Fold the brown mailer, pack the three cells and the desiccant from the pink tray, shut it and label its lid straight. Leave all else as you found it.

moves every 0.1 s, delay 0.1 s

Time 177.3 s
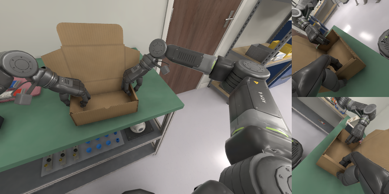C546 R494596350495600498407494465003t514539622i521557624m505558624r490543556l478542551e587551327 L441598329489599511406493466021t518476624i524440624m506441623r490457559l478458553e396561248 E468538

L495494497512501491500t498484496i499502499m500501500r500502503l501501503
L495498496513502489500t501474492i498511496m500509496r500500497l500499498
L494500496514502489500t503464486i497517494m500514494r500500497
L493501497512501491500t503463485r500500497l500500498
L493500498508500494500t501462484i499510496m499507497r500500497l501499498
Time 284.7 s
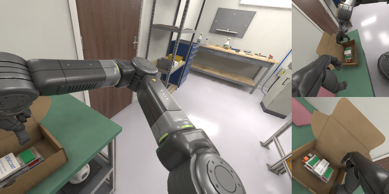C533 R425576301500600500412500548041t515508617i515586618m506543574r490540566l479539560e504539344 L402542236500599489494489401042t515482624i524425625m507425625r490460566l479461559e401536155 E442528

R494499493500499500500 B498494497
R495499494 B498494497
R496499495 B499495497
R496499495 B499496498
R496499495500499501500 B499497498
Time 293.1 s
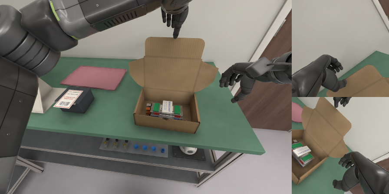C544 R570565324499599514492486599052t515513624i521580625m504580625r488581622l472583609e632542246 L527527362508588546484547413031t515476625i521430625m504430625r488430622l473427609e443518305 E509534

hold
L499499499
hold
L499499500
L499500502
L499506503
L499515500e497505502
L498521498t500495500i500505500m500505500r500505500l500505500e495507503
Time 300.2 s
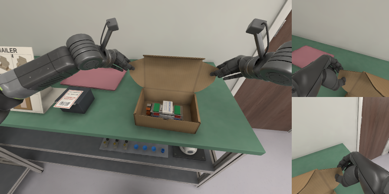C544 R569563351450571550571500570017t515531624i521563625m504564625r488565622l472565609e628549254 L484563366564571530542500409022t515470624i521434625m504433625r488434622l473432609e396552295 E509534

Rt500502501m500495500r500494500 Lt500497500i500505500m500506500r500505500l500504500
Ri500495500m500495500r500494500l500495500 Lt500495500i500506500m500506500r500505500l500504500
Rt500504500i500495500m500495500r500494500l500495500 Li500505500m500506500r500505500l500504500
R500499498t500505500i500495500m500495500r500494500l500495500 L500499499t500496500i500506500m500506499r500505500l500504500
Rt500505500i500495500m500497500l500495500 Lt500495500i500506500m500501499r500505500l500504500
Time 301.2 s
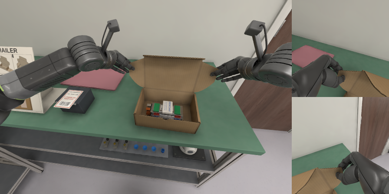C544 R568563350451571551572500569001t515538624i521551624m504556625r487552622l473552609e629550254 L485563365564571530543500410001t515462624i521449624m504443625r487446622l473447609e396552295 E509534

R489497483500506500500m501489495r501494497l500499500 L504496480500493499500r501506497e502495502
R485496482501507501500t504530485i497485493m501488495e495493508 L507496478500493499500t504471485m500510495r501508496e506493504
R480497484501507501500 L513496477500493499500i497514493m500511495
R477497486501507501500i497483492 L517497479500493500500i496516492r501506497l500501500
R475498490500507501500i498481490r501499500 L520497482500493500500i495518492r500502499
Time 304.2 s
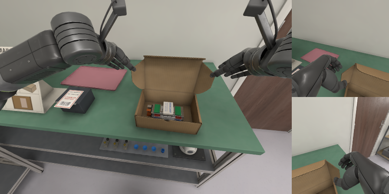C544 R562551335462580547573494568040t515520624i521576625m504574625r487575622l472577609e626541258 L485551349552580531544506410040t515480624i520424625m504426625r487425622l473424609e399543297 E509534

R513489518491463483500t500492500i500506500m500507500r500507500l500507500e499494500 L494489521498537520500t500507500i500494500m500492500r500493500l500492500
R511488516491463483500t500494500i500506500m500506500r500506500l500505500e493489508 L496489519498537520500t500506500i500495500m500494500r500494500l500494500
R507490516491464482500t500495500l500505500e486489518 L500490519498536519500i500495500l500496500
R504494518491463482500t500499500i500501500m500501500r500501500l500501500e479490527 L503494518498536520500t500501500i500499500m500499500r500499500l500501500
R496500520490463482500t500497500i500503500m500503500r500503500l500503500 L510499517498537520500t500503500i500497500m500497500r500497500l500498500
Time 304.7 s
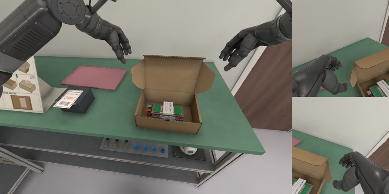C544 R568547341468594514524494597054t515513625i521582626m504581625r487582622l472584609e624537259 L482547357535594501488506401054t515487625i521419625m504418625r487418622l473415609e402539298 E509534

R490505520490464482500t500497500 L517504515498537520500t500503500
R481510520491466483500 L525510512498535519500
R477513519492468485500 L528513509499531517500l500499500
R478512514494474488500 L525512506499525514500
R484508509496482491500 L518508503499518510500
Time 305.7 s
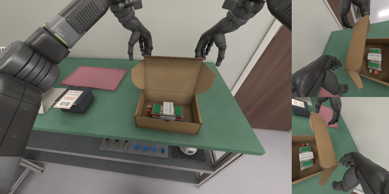C544 R559552354510598482448521583061t515509625i521585626m504585625r487585622l472587609e600532281 L494552366485598486422480441061t515491625i521415625m504415625r487415622l473413609e433532309 E509534

hold
R500512497499499499500 L500512495501501502500
R500523496 L500524491
R498529495498503500500e508513499 L500529490499498501500
R496521494498508502500 L501522492497492499500
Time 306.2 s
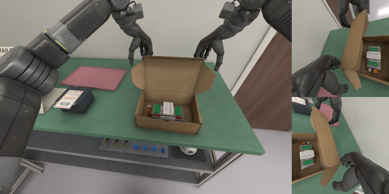C544 R560558353511598481448522582061t515509625i521585626m504585625r487585622l472587609e601535281 L494558364483598487422479442061t515491625i521415625m504415625r487415622l473413609e431535309 E509534

R494512493497512504500 L503511492495487497500e495504500
R494504494497514505500 L504503491495484496500
R493499495497515506500 L505498492495482495500
R493499494498515506500 L505499492495482495500
R491499494499514506500 L507499492496484495500t501500500
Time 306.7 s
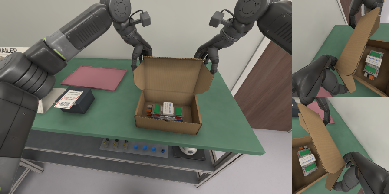C544 R556563351499597475464523590061t514509624i521585626m504585625r487585622l472587609e604538279 L496563361493597477436478426061t514491624i521415625m504415625r487415622l473413609e427538309 E509534

R489499494500512505500t501500500 L509499491497487495500
R487498495500508504500 L510499490499491496500t502500500
R488499494502504502500t502500500 L508499490501496497500
R491499491505500501500 L504499488505500497500
R495500485510498501500 L500500485508503496500t503500500
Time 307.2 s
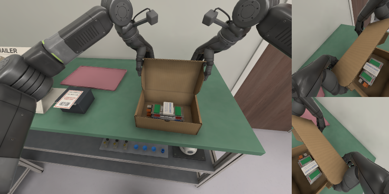C544 R552563349489596476476521595061t514509624i521585626m504585625r487585622l472587609e606539278 L500563357503596474447479418061t514491624i521415625m504415625r487415622l473413609e425539308 E509534

R496501480514496502500t503500500 L497501480512504494500
R496503476518496503500 L496503476515504491500
R495506473519495504500e531515470 L496506472517505489500t503500500e459516484
R495508472520494505500 L495508472517506489500
R495511472519493505500 L496511472517507489500
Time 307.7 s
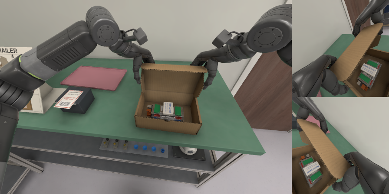C544 R549564341487599499470497595062t515508624i521585626m504585625r487585622l472587609e618544268 L500564349513599494441503419062t515492624i521415625m504415625r487415622l473413609e411545304 E509534

R495512474519492506500t502501500 L496512473516508488500
R495514476518491506500i501499500 L497514475516509488500
R496515478518490506500t502502500 L496515478515509489500t501498500
R496516480517490506500i501498500 L497517480514510489500i501502500
R497517482516489505500 L498518482513511490500
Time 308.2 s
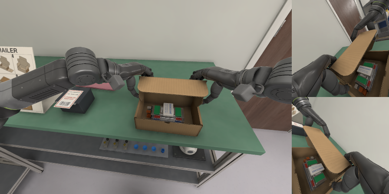C544 R547571329474592530459462583063t516508624i521586626m504585625r487585622l472587609e630554251 L499571337534592520435538434063t516493624i521414625m504415625r487415622l473413609e394556293 E509534

R497518485514489505500i501497500 L498519485512512490500i501503500
R498517488513489504500t501503500 L499517488511511492500t500497500
R498514492510491504500 L499514492508509494500
R498509495506493502500t500503500 L499509494505506496500t500496500
R499504497503496501500 Li501503500
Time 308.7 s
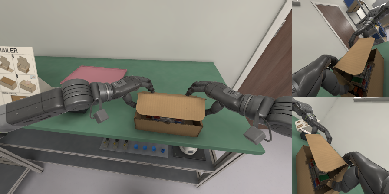C544 R546578325463582543450443566062t516508624i521586625m504585625r487585622l472587609e635561238 L499578332549582528432557453063t515493624i521415625m504415625r487415622l473413609e385564283 E509534

Rt500504500i500497499 L500502498501502499500
Ri500497500
Lt501496501
Li500503500
Rt500504501
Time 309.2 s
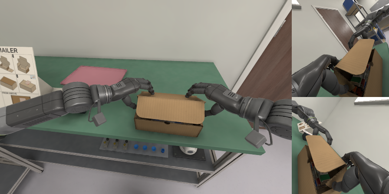C544 R545579324461581544449441563061t515508624i521585625m504585625r487585622l472587609e636561237 L499579331552581528432559457062t515492625i521415625m504415625r487415622l473413609e384565282 E509534

hold
hold
R499500500 L501499501t500497500 B499500500
R500500502t501500500 L501499503t500499500m500501500r500503500l500503500 B497500501
R501500504t500503500i500497500m500499500r500495500l500495500 L502499505t500495499i500504500r500506500l500506500 B495500501
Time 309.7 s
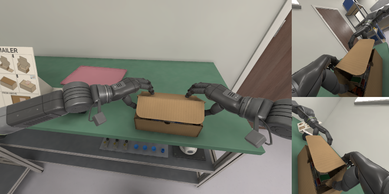C544 R545579324461581544449441563060t515509625i521585625m504585625r487585622l472587609e636561237 L499579332552581528432559457061t515491625i521415625m504415625r487415622l473413609e384565282 E509534

R503499507t500507499i500495500m500498500r500494500l500494500 L503499507t500491499i500505500m500503499 B493500502
R503499509500501500500t501510499i500494500m500497500 L504499509t501492499i500504500 B490500503
R504499511t501507500i500495500 L505499511500501500500i500505500m500503500r500504500l500503500 B488500504
R504499512t501504500i500494500m500497500r500496500l500497500 L505499513t501497500m500503500r500504500l500504500 B486499504
R505499513500501500500t501501500i500495500l500496500 L506499515500501500500t501499500 B485499504
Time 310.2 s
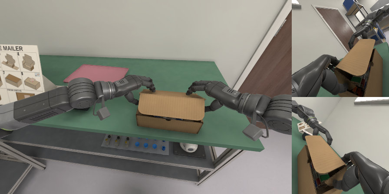C544 R547579329461581544449441563054t515513625i521583625m504582625r487579622l472581609e635561239 L500579336552581528431559457054t515487624i521417625m504419625r487422622l473420609e386565285 E509534

R506499514t501500500i500496500 L506499516t501500500i500504500m500501500r500502500 B484500504
R507500514i500497500e498496507 L506499516500501500500t502500500 B484500504
R506499515500501500500t501500500e498495508 L506499516 B484500504
R506499515r500499500 L506499517i500502500m500499500e511495511 B484500504
R506499514500501500500i500498500 L507499516500501500500t501499500 B484500504
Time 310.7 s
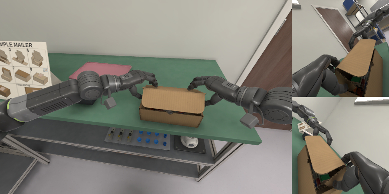C544 R550579336461581544450441564055t514511625i521582625m504580625r487576622l472577609e634560243 L504579344552581527431559458055t515489624i521419625m504420625r487425622l473422609e391564290 E509534

R505499513t501501500 L506499515 B485499504
R505500512500501500500m500501500 L506499513 B487499504
R504499510t501500500 L505499511t501499500 B489500503
R504499508500501500500 L504499509 B491500502
R503499506 L503499507 B492500502
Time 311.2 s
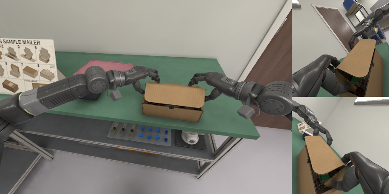C544 R552579342462581545451441564056t514511624i521582625m504581625r487575622l472577609e633560246 L506579351553581526430559459056t514490624i521419625m504419625r487425622l473422609e395562294 E509534

R502499504 L502499504501501500500 B495500501
hold
L500499500500500500500
hold
hold
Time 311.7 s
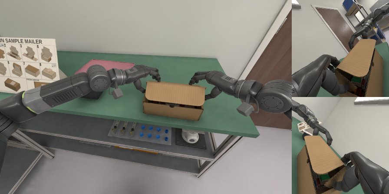C544 R553579344462581545451441565056t514510624i521582625m504581625r487575622l472577609e632560246 L507579353553581526430559460056t515490624i521419625m504419625r487425622l473422609e396562295 E509534

hold
R502496496497496494500t501501500i500499500 L496497496499503507500t500499500
R504494492493492489500t501500500i500499500 L493494493498506513500t500499500i500501500
R503492491490496488500t500499500i500501500m500501500r500501500l500501500 L494492491496503514500t500501500i500499500m500499500r500499500l500499500
R500494491489503492500i500500499 L496494492494496511500i500501500
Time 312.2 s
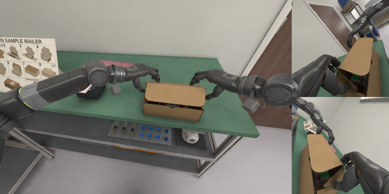C544 R554578342466585540445447565057t514510624i521583626m504581625r487575622l472577609e632557247 L506578352547585523424552461057t514491624i521418625m504419625r487425622l473422609e396560295 E509534

R499494493490509494500t499498500i500501500m500502500r500502500l500502500 L498495493492491509500t500502500i500499500m500498500r500498500l500498500
R499494493490510495500t500499500i500499500m500501500r500501500l500501500 L498495494492490509500t500501500i500501500m500499500r500499500l500499500
R499494494490510495500t500495500i500504501m500506500r500506500l500506500 L498495493492490509500t500505500i500496500m500495500r500495500l500495500
R499494494489510496500t500497500i500502500m500504500r500506500l501504500 L498494493492490509500t501503500m500497500r500495500l500495500
R498494494488511496500t501493500i500507500m500509500r500515500l500514498 L499494493491489508500t501507500i500492500m500492500r500486500l500487498
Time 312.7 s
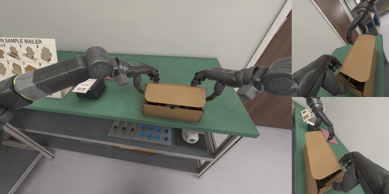C544 R555576339479594527448466578062t514508624i521586625m504584625r487578622l472580610e631551250 L504576349530594517422534447062t514492624i521415625m504417625r487422622l473420609e399552297 E509534

R497493493488512496500t501497500i500504500m500504500r500510500l500509499 L500493493490488508500t500502500i500496500m500497500r500491500l500495500
R496492493488512496500t501493500i500509500m500508500r500512500l500510497 L500493493490487508500t500506500i500493499m500493500r500489500l500494499
R496492493488512496500t500491500i500509500m500509500r500510500l500508496 L500492493490487508500t500510500i501489499m500489500r500489500l500494498e517480508
R496493495487512497500i500506500l500507497 L502492494489488508500t500508500r500490500l500492497e518480508
R495493498486512498500t500496500 L503493495488489507500m500494500l500493497e522481509
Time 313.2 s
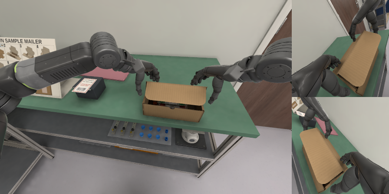C544 R554574335489599509464488593087t515496625i521600625m504597625r487598622l472597606e627545257 L503574345513599504433512427087t515504624i521400625m504404625r487403622l473406607e405544301 E509534

R495493499486512499500 L504493497488489507500i500501500l499495498
R495493499487512499500t500502500i501500500m500498500r500499500 L504494498489489506500t500499500i499504501m500501500r500502500l500499500
R495496499492512500500t500507501i500497501r500495500l500496502 L504495498493488503500t500494501i499506501m500502500
R494498500497513501500t500507501i500496501e493492507 L505498498497487500500t500491502i500506502m500503501r500504500l500503502
R494500500501513501500t500506501i500495501m500498500r500495500l500496502e495493504 L505500497500486498500t500492501i500505501r500505500l500505502
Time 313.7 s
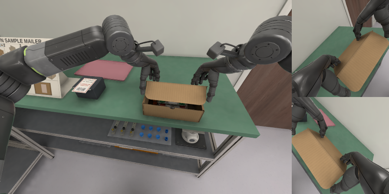C544 R552571334490599492482506598088t515496625i521601625m504598625r487598622l472599605e621539264 L504571343506599489446494416089t515504624i521400625m504401625r487402622l472401605e414537304 E509534

R493501500502513502500t503505501 L505501497501486497500t502494501i500504501m500502500r500505500
R494503500507513502500t501503500i500497500 L505502498505487495500i500504500m500502500
R496505500511511503500m500499500l500499500 L504505499509489493500
R498504500514506502500t500502500i500498500m500499500r500499500 L503505499512494493500t500498500r500501500l499498499
R499504500513502501500t500503500i500498500m500498500r500498500l500498501 L501505499512499494500t500497500m500501500r500502500
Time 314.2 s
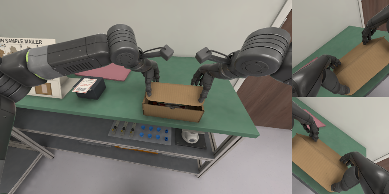C544 R550573335486599502503498600078t515502625i521595626m504596625r487593622l472595607e620538265 L507573344514599496466501406077t515497626i521406626m504405626r487407622l473410609e415537305 E509534

R500504500513500500500m500498500 L500505500512501496500
R500505500513499499500i500498500m500498500r500498500 L499505501512501496500t500497500i500501500m500502500l499497499
R501505501515498499500t500502500m500498500r500498500l501498501 L499505502514502495500r500501500l499498499
R501506501516497500500t500502500i500498500m500498500 L499506501516503494500t500498500i500502500r500501500
R500506501515497500500t500502500r500498500 L499506500514503494500t500497500m500501500r500502500e486514495
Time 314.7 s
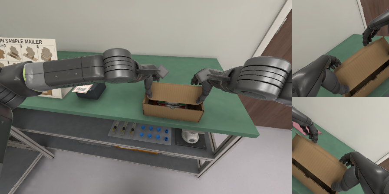C544 R550575337486595527503473596073t515505625i521592626m504593625r487590622l472592608e624543261 L508575345523595519467526409073t515495625i521408626m504407626r487409622l473411609e410541303 E509534

R500505499512497500500t500502500i500498500m500498500l500499501 L499506499511502495500m500502500l499498499
R499506498508498500500t500503500r500498500l500498501 L499506498507502496500i500501500r500502500
R499508496505498500500m500498500e503506495 L499508496505502498500t500498500i500502500m500502500l499498499
R499509495i500499500r500498500 L499508495t500497500r500502500
R499509494500499500500t500502500i500498500m500498500l500499500 L498509495500500500500l499498499
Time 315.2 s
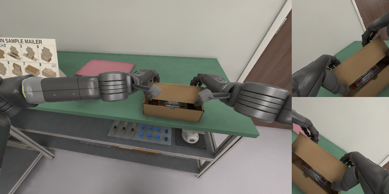C544 R549578337484590540500459591069t515507625i521591626m504591625r487588622l473590609e627549257 L508578345530590531466541415069t516493625i521409626m504409626r487412622l473413610e405547302 E509534

R499509495497500500500i500497500 L499509495497500502500i500503500m500502500
R498508496494500499500t500502500 L499508496494500503500l499498499
R498505497490501499500t500503500m500498500 L500505496491499504500t499497500r500502500
R499501497488502500500i500498500l500499500 L499501497489498504500i500502500
R499498497487503500500m500498500 L500498497489498505500t500497499m500502500l499497499
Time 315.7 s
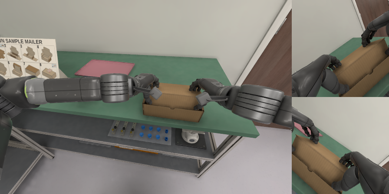C544 R549582335485593533500467594066t516508625i521589626m504590625r487587622l473588609e627549258 L507582343527593525465533412066t515492625i521411626m504410626r488413622l473415610e406548302 E509534

R499498497487503500500i500498500 L500498497488498506500
R499498498485503500500t500502500l500499500 L500498498486497506500t500497500i500503500m500503500r500502500l499498499e513485505
R500497500482502500500m500497500e489486513 L500497500483497506500t500498500i500502500l499498499
R500496502480502501500t500503499i500498500m500496500 L500496502482497506500t500495500i500505500m500507500l499498499
R499497503480503501500t500505499i500497500m500495500 L501497503481497507500t500494500i500505500l499497498
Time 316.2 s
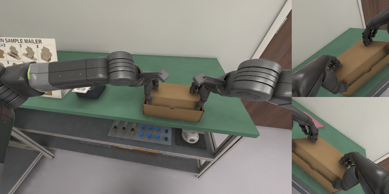C544 R549582333485599509504492600062t516511625i521587626m504590625r487587622l473586609e623543262 L507582342517598503467508406061t515488625i521414626m504410626r488415622l473417611e411541304 E509534

R499497503481503501500t500506499i500495500m500494500r500499500 L501497502481497507500t500493499i500506500m500508499
R499499502482502501500t500508499i500493499m500493499l500495500 L501499502483498506500t499502500i500501500m499502500r500503500l499494498
R500504505489500499500t500509499i500493499m500492500l500493500 L502504504491500504500i500505500m500506500r500508500l499500498
R500511507498499497500t500510499i500492499m500491500r500498500l500492500 L502511507500501503500i500510500m500510500r500512500l499504498
R500512505507498497500t500510498i500492499m500492500l500494500e500502500 L502512505507502500500t500502500i500512500m500512500r500512500
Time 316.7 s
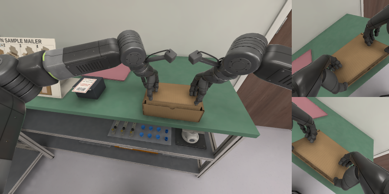C544 R549582335485597483507518598042t516522624i521578625m505580625r487586622l473580609e617540269 L508582343508598479470483406051t515486625i521421626m504419625r488421622l473417610e420538307 E509534

R500509502511498498500t500510498i500492499m500493499r500498500l500494500e506504494 L501509502510502498500m500512501r500511500l500508499
R500506500513498499500t500510498i500492499m500494499r500498500l500494500 L500506499512502496500i500506500m500504501r500506500l500511500
R500507499512498500500t500509498i500493499m500494499r500498500l500494500 L499507499511502496500m500505500r500503500l500506500
R500506499t501508498i500493499m500494500r500497500l500495500 L499507499507502497500t501490499i500506499m500501499l500505500
R499505500503499500500t501508498i500494499m500495500r500497500 L499506500503501499500t501477496i500511497m500505498
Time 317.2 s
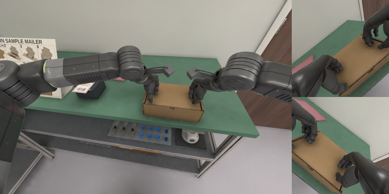C544 R549587337488599500504500600016t516536621i521566624m505569624r487581622l473571609e619543267 L508587345511599495466499406039t515487625i521434626m504433625r488433622l473429609e417542307 E509534

R499504500t501508498i500494499m500495500 L499505500t503465491i499516494m500508497
Rt500507498i500495499m500495499r500497500 L499503499t503468489i499514494m500510497
R499498498t500507498i500494499m500495499r500497500 L499498498t502481493i500507497m500506499e501496500
R500491498t498483506i500507503m499503502r500486500 L498490499t498515506i501487504m500494503e500492499
R505477498i500508503r500484500 L494477500e495487496
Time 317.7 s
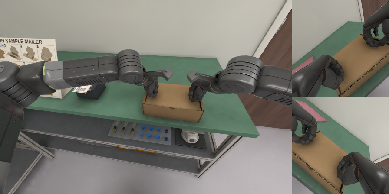C544 R549587337488599501503499600000t517546618i521558623m505561623r487578621l473569609e620543266 L508587345511599497466501406000t517455618i520445622m504442622r488433622l473431609e416542306 E509534

R510465497r500490500 L490465501
R508471496r500498500 L491471500
Rt500498500 L495487499
Lt500501500
R500500501r500501500
